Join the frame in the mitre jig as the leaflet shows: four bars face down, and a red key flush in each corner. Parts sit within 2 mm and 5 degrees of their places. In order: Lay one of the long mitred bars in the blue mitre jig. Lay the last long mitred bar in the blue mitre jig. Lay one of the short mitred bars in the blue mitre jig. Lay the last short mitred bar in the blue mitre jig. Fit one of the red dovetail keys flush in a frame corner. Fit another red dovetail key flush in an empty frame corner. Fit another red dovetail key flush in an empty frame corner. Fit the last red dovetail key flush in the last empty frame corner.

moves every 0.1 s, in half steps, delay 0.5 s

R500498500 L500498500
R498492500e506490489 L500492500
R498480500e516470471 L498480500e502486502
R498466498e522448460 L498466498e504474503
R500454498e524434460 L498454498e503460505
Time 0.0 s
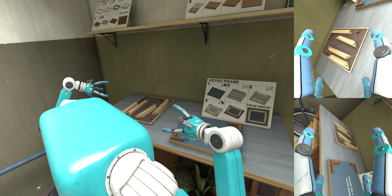C523 R527587387455524586587492548126t500427623i572500623m500572623r428500623e545638307 L420585490578547540544502410126t500573623i573500623m500427623r427500623e350622447

R500446498e527426467 L500444500e500450510
R500446500e522430474 L500446500e500452510
R500452500e513440478 L500452500e502458502
R498454500e510442480 L500454500e500458500
R498456500e508444481 L498454500e500460500
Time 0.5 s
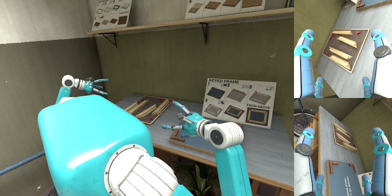C523 R527582387455524586587492548126t500427623i572500623m500572623r428500623e548632302 L420580490579547540544502410126t500573623i573500623m500427623r427500623e350619448

R500456500e508442481 L498454500e502460500
R500456500e506442481 L500456500e502460498
R500454498e508438479 L500454500e502458500
R500456498e509438477 L500456498e502460498
R500466500e503444474 L500466498e504470491
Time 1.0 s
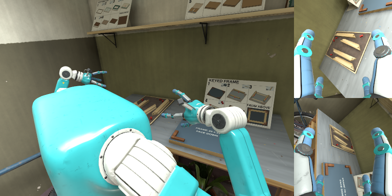C523 R527568387455524586587492548126t500427623i572500623m500572623r428500623e553611294 L420566490578547540544502410126t500573623i573500623m500427623r427500623e350604450

R498482500e502460478 L500482500
Re505482487
hold
hold
hold
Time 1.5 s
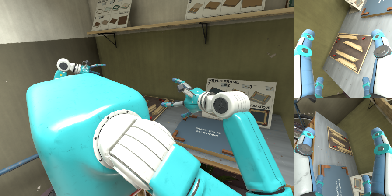C523 R527558387455524586587492548126t500427623i572500623m500572623r428500623e555598289 L420556490578547540544502410126t500573623i573500623m500427623r427500623e351595450

L498496498
B501500497
B503500490
B505500480
B507500470
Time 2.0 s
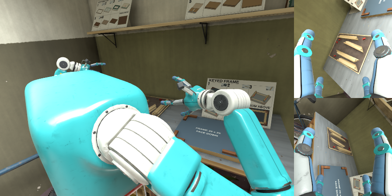C523 R527557387455524586587492548126t500427623i572500623m500572623r428500623e556593286 L420556490578547540544502410126t500573623i573500623m500427623r427500623e351593449

R502498498 L502496500 B510499460
B513498452
L504498501 B515498445
L504498501 B517498440
R498496500 B518497434
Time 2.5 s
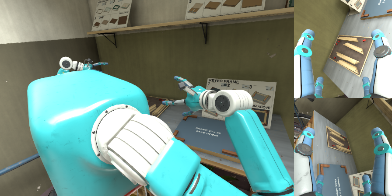C523 R529557385458524588589492545126t500427623i572500623m500572623r428500623e555593285 L425555492580547537541502409126t500573623i573500623m500427623r427500623e354593451

B520495430
B521494428
B522493429
B522493432
B523491434
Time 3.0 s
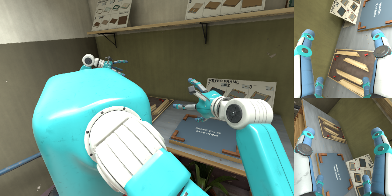C523 R539557373476524594596492527126t500427623i572500623m500572623r428500623e546593271 L458556498586547521523502403126t500573623i573500623m500427623r427500623e378593471

B524489436
B523488435
B522487435
B521486440
B520484447
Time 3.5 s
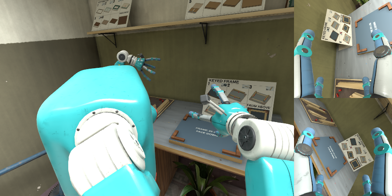C523 R549557351506524597600492496126t500427623i572500623m500572623r428500623e525593252 L511556495588547494492502400126t500573623i573500623m500427623r427500623e425593494

B518483451
B516482457
B513481465
B511480473
L496496499 B508479482
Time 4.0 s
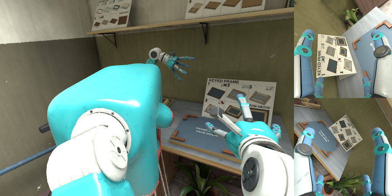C523 R554557329533524591594492468126t500427623i572500623m500572623r428500623e502593241 L559556478582547469464502407126t500573623i573500623m500427623r427500623e477593501

B505478490
B502477497
L495496505 B499477502
hold
hold
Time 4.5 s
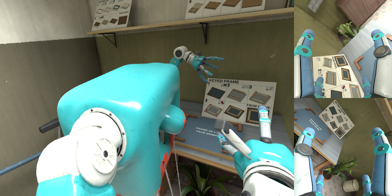C523 R555557312552524582585492449126t500427623i572500623m500572623r428500623e482593237 L590555457574547452445502417126t500573623i573500623m500427623r427500623e520593496

hold
hold
L498498500
hold
hold
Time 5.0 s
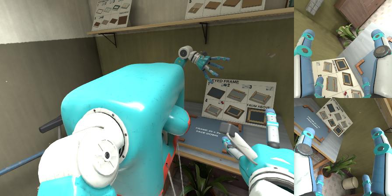C523 R556557311552524582585492448126t500427623i572500623m500572623r428500623e483593237 L592555456574547452444502417126t500573623i573500623m500427623r427500623e522593495

hold
B500500499
B497500489
B489500471
R493496503 L496496501 B484500450
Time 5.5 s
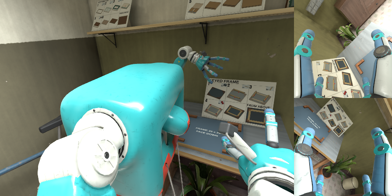C523 R556557312552524582585492448126t500427623i572500623m500572623r428500623e483593237 L592555456574547452444502417126t500573623i573500623m500427623r427500623e522593495

R485494503 B482500436
B482498435
L506498493 B484498439
B489499454
L499498506 B493498475
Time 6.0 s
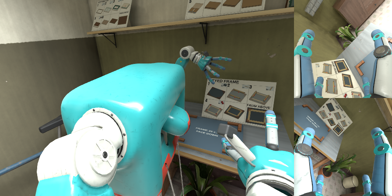C523 R553557310555524580583492445126t500427623i572500623m500572623r428500623e480593238 L594556453572548449442502419126t500573623i573500623m500427623r427500623e523593495

R504498501 B487497492
L500498500 B473497500
B459498501
B451499499
R493496505 B448500502
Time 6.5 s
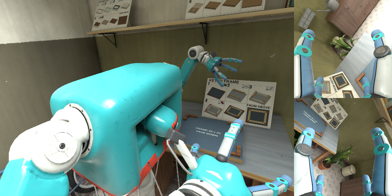C523 R535557304567524570573492432126t500427623i572500623m500572623r428500623e450593245 L599555439563547438429502429126t500573623i573500623m500427623r427500623e538593491

B451500503
B459500503
B473500500
hold
hold
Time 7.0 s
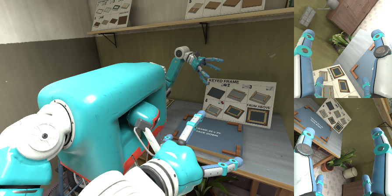C523 R521557316565524572575492435126t500427623i572500623m500572623r428500623e439593252 L580555453565547440432502427126t500573623i573500623m500427623r427500623e521594501

hold
hold
hold
R495496503
hold
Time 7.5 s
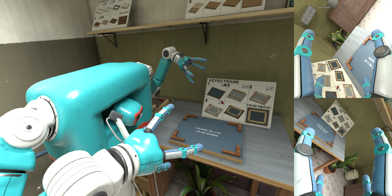C523 R509557324564524573576492435126t500427623i572500623m500572623r428500623e427593261 L567555461566547441432502426126t500573623i573500623m500427623r427500623e504594510

hold
hold
hold
L491500516t500494500i494500500m500506500r506500500
L483502533t500488500i488500500m500512500r512500500
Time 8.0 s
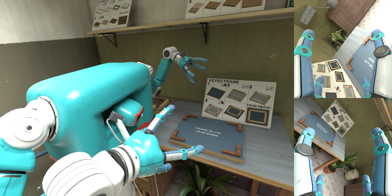C523 R509557324565524573576492435126t500427623i572500623m500572623r428500623e426593261 L568556461565547441432502427126t500573623i573500623m500427623r427500623e504594510

L470510555t500488500i488500500m500512500r512500500
R498498502 L461522572t500491500i489500500m500511500r511500500
L456540587t500494500i489500500m500511500r511500500
L453554592500500502500t500495500i489500500m500511500r511500500e404524479
R500496500 L450564594500498508500t500495500i489500500m500511500r511500500e397510483
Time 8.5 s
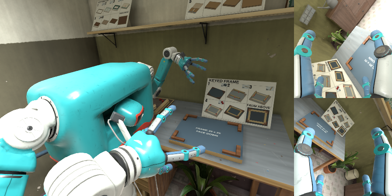C523 R510558324564524573576492435126t500427623i572500623m500572623r428500623e426593261 L567556463565547441432502427125t500569623i569500624m500431624r431500624e504594510

L451570592501496515500t500494500i489500500m500511500r511500500e396488491
L453574588503490527500t500493500i495500500m500505500r505500500e401466504
L456578587504484540500t500492500i495500500m500505500r505500500e409446516
L456580585505478546500t500491500i496500500m500504500r504500500e431448517
L457582583507474548500t500502500i498500500m500502500r502500500e455460511
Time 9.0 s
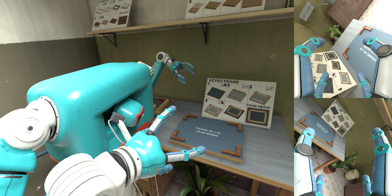C523 R510558324564524573576492435126t500427623i572500623m500572623r428500623e426593261 L556566484565548441432502426094t500556624i552500623m500449623r449500623e486601505

L457584581508472549500t500493499i485500497m500515497r515500497
L459582579510470549500t500497500i499500500m500501500r501500500
L459584579513468548500t500489499i488500498m500512498r512500498
L460584578515466546500t500498500i505500501m500495501r495500501
L460584578518466542500
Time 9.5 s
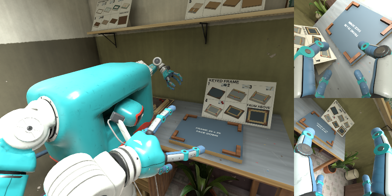C523 R510558324564524573576492435126t500427623i572500623m500572623r428500623e426593261 L543587508555568451445485418074t500545624i542500624m500458624r458500624e462592506

L460584578518464540500e505492507
L459584579519464537500e516510501
L462580578522466533500t500501500r498500500e520512502
L465568572521470529500i501500500m500499500e517506506
L469552563518476522500
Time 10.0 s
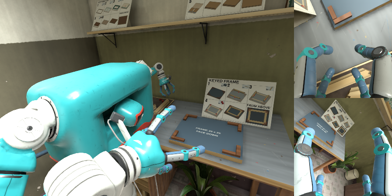C523 R510558324565524573576492435126t500427623i572500623m500572623r428500623e426593261 L531611530531591472481477405060t500539623i535500623m500465623r465500623e456585509

L476534550513482515500
L480518539510486510500
L490506520
L496498507502498502500
L500496500
